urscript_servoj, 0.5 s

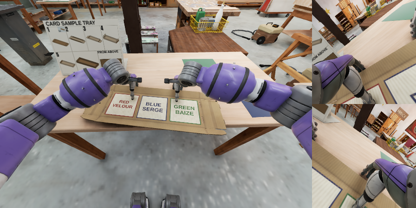R joints 99 35 -84 97 38 -71 70, 594 -93 855, 1 0 -100, 100 -2 1, 81, tips 16 -10 123, 27 85 128, 4 85 125, -15 65 122. L joints 81 38 -58 99 34 -75 51, 595 145 855, 0 0 -100, -100 1 0, 84, tips 15 8 124, 23 -89 128, 4 -93 126, -16 -85 124. Torso joints 401. Base. Camera 171 3 1274, 62 3 -78, 4 -100 0
servoj([1.7265, 0.6074, -1.4662, 1.6998, 0.6708, -1.2456, 1.2210]) # right
rq_move(40) # right
set_thumb([0.016, -0.010, 0.123]) # right
set_index([0.027, 0.085, 0.128]) # right
set_middle([0.004, 0.085, 0.125]) # right
set_ring([-0.015, 0.065, 0.122]) # right
servoj([1.4092, 0.6600, -1.0149, 1.7219, 0.5874, -1.3141, 0.8858]) # left
rq_move(32) # left
set_thumb([0.015, 0.008, 0.124]) # left
set_index([0.023, -0.089, 0.128]) # left
set_middle([0.004, -0.093, 0.126]) # left
set_ring([-0.016, -0.085, 0.124]) # left
set_torso([0.401])
set_base([0.000, 0.000, 0.0000])

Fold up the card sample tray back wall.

servoj([1.7240, 0.6020, -1.4710, 1.6902, 0.6832, -1.2481, 1.2121]) # right
rq_move(80) # right
set_thumb([0.016, -0.009, 0.124]) # right
set_index([0.026, 0.077, 0.128]) # right
set_ring([-0.013, 0.064, 0.122]) # right
servoj([1.4061, 0.6580, -1.0180, 1.7146, 0.5915, -1.3135, 0.8833]) # left
rq_move(74) # left
set_thumb([0.015, 0.005, 0.125]) # left
set_index([0.024, -0.069, 0.127]) # left
set_middle([0.004, -0.086, 0.126]) # left
set_ring([-0.013, -0.063, 0.121]) # left
set_base([0.000, 0.000, 0.0001])
